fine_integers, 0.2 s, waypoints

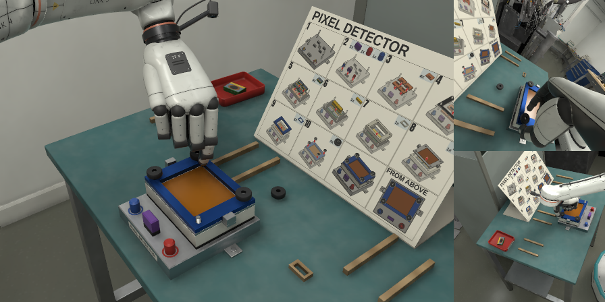R 577 -11 100, 0 0 -100, -42 -91 0, 22, tips 21 36 176, 21 97 178, 9 62 104, -14 58 92, -30 56 81. Base. Camera 68 -517 611, 61 52 -59, 64 -77 -2
57688,-1064,9992,-30624,6821,20,2233,2098,3581,17645,2132,9728,17801,873,6160,10383,-1446,5780,9217,-3032,5608,8150,0,0,0

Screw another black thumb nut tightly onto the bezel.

57649,-1063,10062,-31373,853,44,2209,2080,3598,17644,2091,9663,17792,881,6191,10553,-1446,5680,9417,-3032,5608,8450,14,12,7
